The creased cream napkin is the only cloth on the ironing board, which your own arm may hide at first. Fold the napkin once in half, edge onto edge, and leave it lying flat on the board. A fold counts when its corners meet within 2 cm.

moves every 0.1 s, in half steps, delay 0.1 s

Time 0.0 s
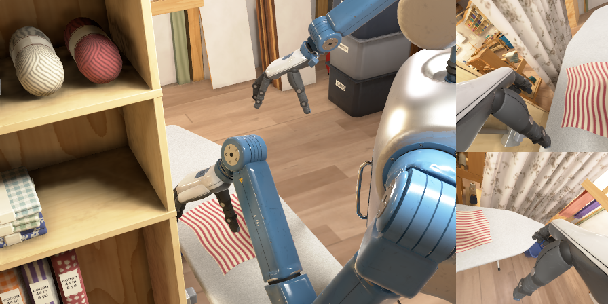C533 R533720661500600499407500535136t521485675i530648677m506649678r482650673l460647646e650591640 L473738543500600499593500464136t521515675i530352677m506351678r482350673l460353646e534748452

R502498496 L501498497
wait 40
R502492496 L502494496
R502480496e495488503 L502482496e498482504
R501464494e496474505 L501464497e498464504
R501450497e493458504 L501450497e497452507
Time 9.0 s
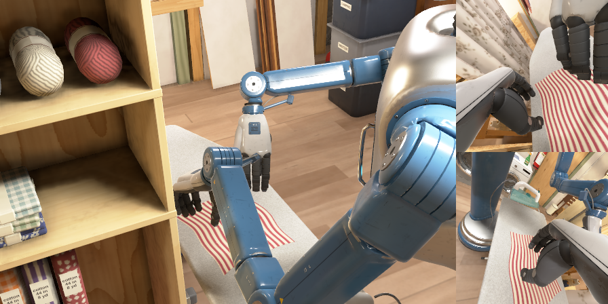C533 R513753606499600499500499400060t522526677i529607678m506607678r482608673l461611655e617680640 L471760575500600500564499423060t522475677i530393678m506393678r482392673l461389655e517722446

R494548480502464499500 L499532503503510501500
R496548483502464499500 L502534503502510499500
R498550485502464499500 L501532502502508499500
R497548488500466500500 L503532501503508501500
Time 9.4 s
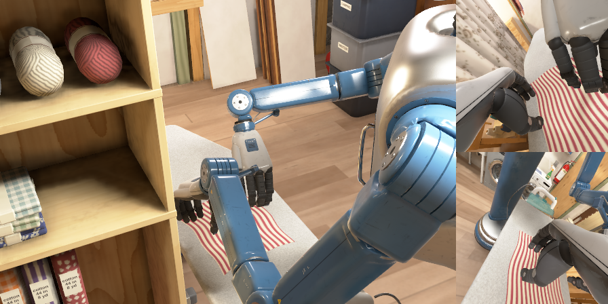C533 R512764602500600499527499404060t522526677i530607678m506607678r482608673l461611655e607687636 L471767576500600500558499419060t522475677i529393678m506393678r482392673l461389655e515722445

R500542488500470500500 L502528499501508502500
R500530493503476501500 L501522497501506502500
R501520497503484501500 L501512497502504499500
R501512497502490499500 L502508496502502499500
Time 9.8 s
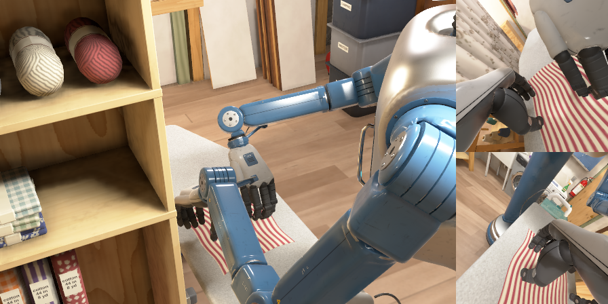C533 R511773601500600499549499413060t522526677i529607678m506607678r482608673l461611655e599691632 L471774577500600500553500415060t522475677i529393678m506393678r482392673l461389655e515722444

hold
hold
hold
R502498496
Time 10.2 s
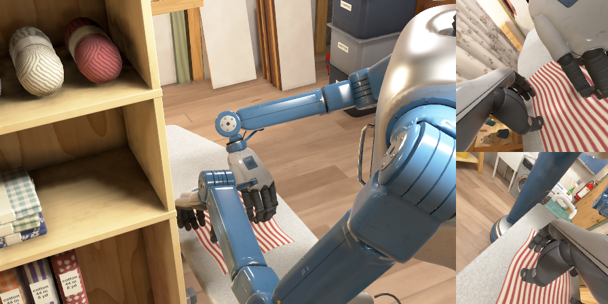C533 R511775601500600500552499415060t522526677i529607678m506607678r482608673l461611655e597691631 L471775577500600500553500415060t522475677i529393678m506393678r482392673l461389655e515722443

hold
hold
R502496496 L501496497
L502494496
R502496496
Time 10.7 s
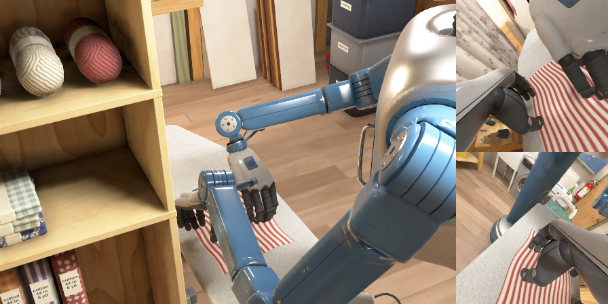C533 R511775600500600500552500415060t522526677i529607678m506607678r482608673l461611655e597691631 L471775577500600500553500415060t522475677i529393678m506393678r482392673l461389655e515722443

hold
hold
hold
L501498497
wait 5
R503500498 L501502497
R507508500 L502512499
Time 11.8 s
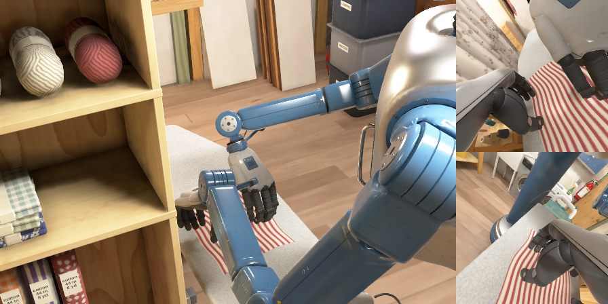C533 R511775600500600500552500415060t522526677i529607678m506607678r482608673l461611655e598691631 L471775577500600500553500415060t522475677i529393678m506393678r482392673l461389655e515722443

R511514502498500501500 L503522501501500502500
R512516504 L504524502
R512514504499500498500 L503522501503500501500
R507508500 L503512498
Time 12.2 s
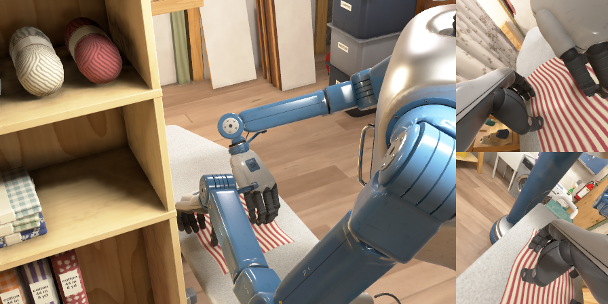C533 R513778601500600499552499415060t522526677i529607678m506607678r482608673l461611655e599692631 L471779577500600500553500415060t522475677i529393678m506393678r482392673l461389655e516723444

R502504496500500500500 L502506496t500499500
R501502497
R502504499
L501504497t500499500
